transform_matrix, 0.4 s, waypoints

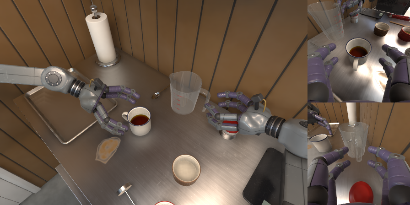R 803 -154 1003, 8 93 -35, 100 -9 0, 52, tips 22 -36 176, 22 35 176, -22 35 176, -22 -35 176. L 576 72 987, 43 -75 -50, -86 -50 0, 127, tips 22 73 177, 22 -73 177, -22 -73 177, -22 73 177. Camera 365 -278 1517, 45 45 -77, 68 -73 -4
right matrix: 0.034 0.996 0.081 0.803 0.348 -0.088 0.933 -0.154 0.937 -0.004 -0.349 1.003; gripper: 0.052; thumb: 0.022 -0.036 0.176; index: 0.022 0.035 0.176; middle: -0.022 0.035 0.176; ring: -0.022 -0.035 0.176
left matrix: 0.252 -0.865 0.434 0.576 -0.433 -0.502 -0.749 0.072 0.865 0.001 -0.501 0.987; gripper: 0.127; thumb: 0.022 0.073 0.177; index: 0.022 -0.073 0.177; middle: -0.022 -0.073 0.177; ring: -0.022 0.073 0.177

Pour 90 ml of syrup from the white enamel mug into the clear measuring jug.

right matrix: 0.024 0.997 0.069 0.803 0.314 -0.073 0.947 -0.138 0.949 -0.001 -0.315 1.011; gripper: 0.041; thumb: 0.022 -0.030 0.175; index: 0.022 0.028 0.174; middle: -0.022 0.028 0.174; ring: -0.022 -0.028 0.174
left matrix: 0.253 -0.864 0.436 0.587 -0.434 -0.503 -0.747 0.061 0.865 0.000 -0.502 0.962; gripper: 0.121; thumb: 0.022 0.071 0.176
